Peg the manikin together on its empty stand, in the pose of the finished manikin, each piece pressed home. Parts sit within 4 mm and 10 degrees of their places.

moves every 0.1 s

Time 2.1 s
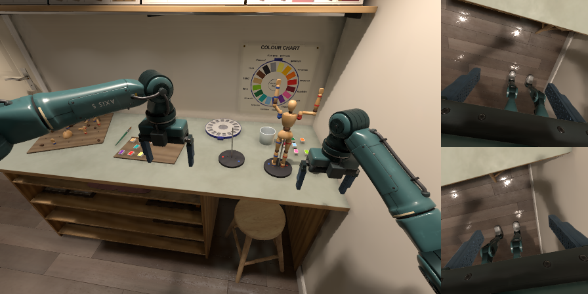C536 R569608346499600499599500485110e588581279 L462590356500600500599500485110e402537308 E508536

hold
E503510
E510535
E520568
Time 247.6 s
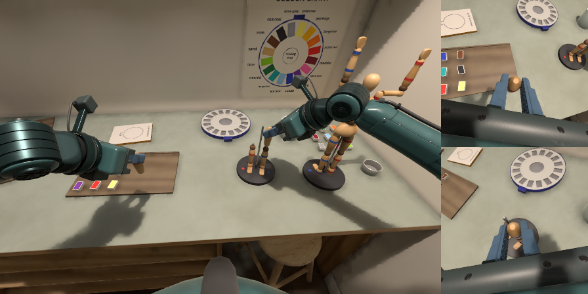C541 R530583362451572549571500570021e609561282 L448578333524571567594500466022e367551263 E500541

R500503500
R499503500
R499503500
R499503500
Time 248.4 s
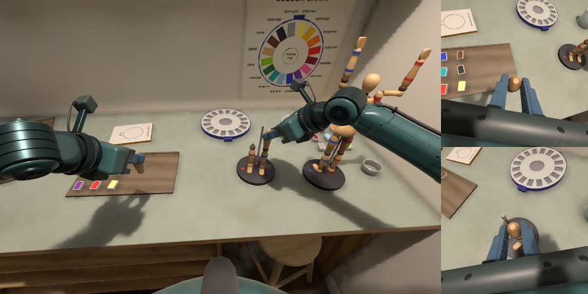C541 R530585362451572550571500570021e608562281 L448578333524571567594500466022e367551263 E500541

R500505500
R500506500
R500507500
R500508500
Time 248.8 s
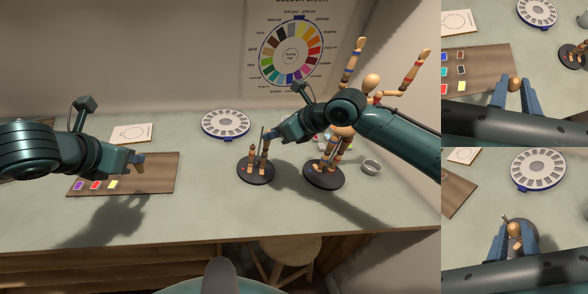C541 R530586362451571550571500570021e609562281 L448578333524571567594500466022e367551263 E500541

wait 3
R500506499
R500504499
R500501500
R500499500
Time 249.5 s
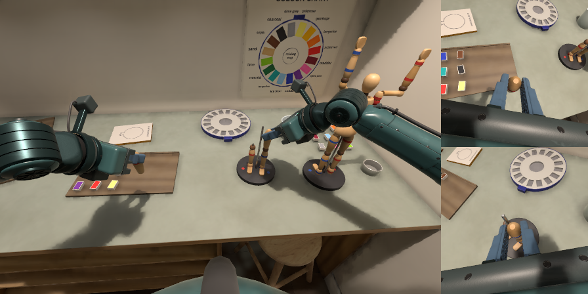C541 R530585362451571550571500570021e609562281 L448578333524571566594500466022e367551263 E500541

R500498500
R499497500500499500500
hold
hold
hold
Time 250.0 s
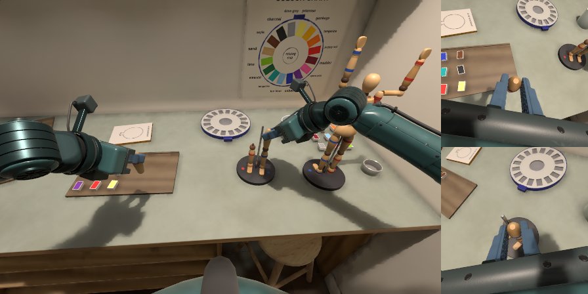C541 R530585362451572549571500570021e608562281 L448578333524571566594500466022e367551263 E500541

R500499500
R500501499500500500515
R500501499500500500508
hold
hold
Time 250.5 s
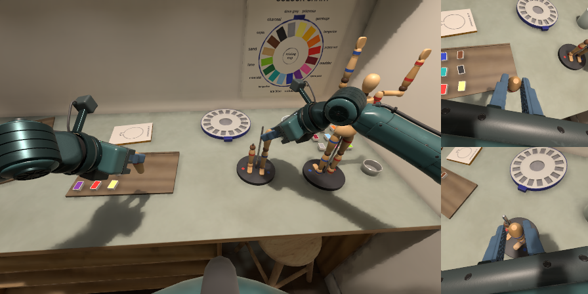C541 R530585362451572549571500570029e608562281 L448578333524571567594500466022e367551263 E500541

hold
R500501500
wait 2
R506498494
R511495488e513492488
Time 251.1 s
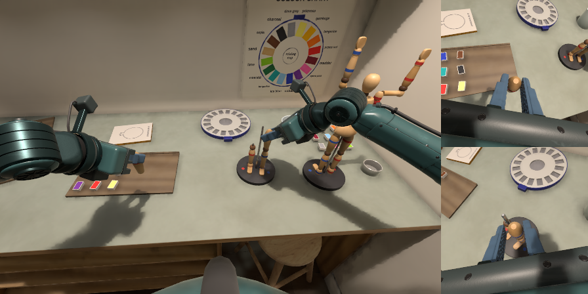C541 R531586361451572549571500570029e609562280 L448578333524571566594500466022e368551263 E500541

R514492484500502500500
R513491483499504500500
R510493483497506499500
R508496484496508498500
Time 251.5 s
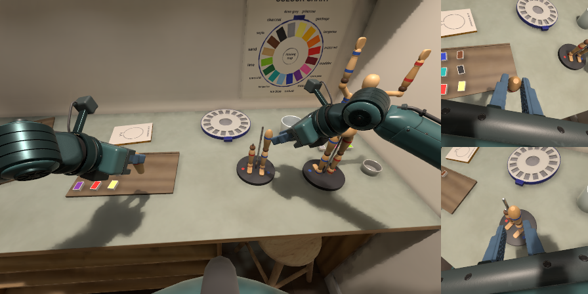C541 R535583355453572551574501568029e615558275 L448579333524571567594500466022e367551263 E500541

R506497484496510498500
R506497483496511498500
R507497481496511498500
R507497480496511498500
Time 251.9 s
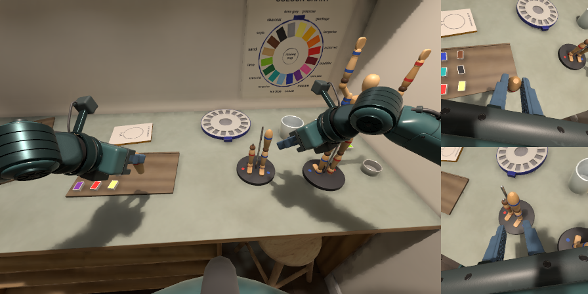C541 R539581347464577553584502554029e617556273 L448579333524571566594500466022e367551263 E500541

R507497480495512498500
R508497481495512497500
R508497481495511497500
R507497481496511498500
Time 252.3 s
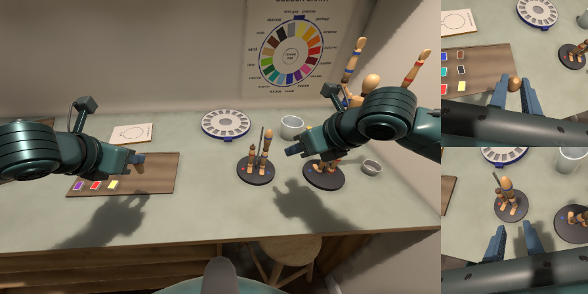C541 R542580339476582552592502539029e618555272 L448579333524571567594500466022e367551263 E500541

R506498482496510498500
R506498484496509498500
R505498485496509498500
R504498486497508499500
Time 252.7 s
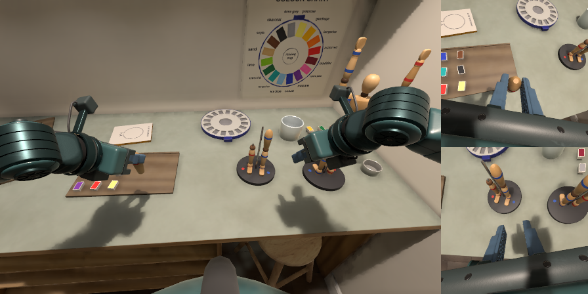C541 R545579332486585551597501525029e618554272 L448579333524571567594500466022e367551263 E500541

R504498487497507499500
R504498489497506498500
R502498493498504499500
hold
